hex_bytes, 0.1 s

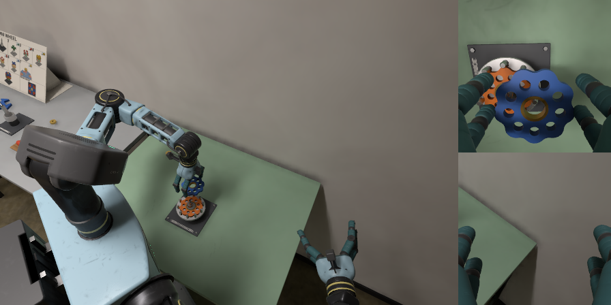R 280 683 325, 9 20 98, 91 -42 0, 112, tips 19 -66 131, 19 66 131, -19 66 131, -19 -66 131. L -126 864 614, -6 100 5, 49 -1 87, 80, tips 19 48 131, 19 -48 132, -19 -50 131, -19 50 131. Base. Camera 997, 2 75 67, 100 -3 0

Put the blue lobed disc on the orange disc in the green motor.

8008008008008008000008008008008008008008008008008008008007D27808407FD80A7E748B800800800800800800800800800800800800800800800
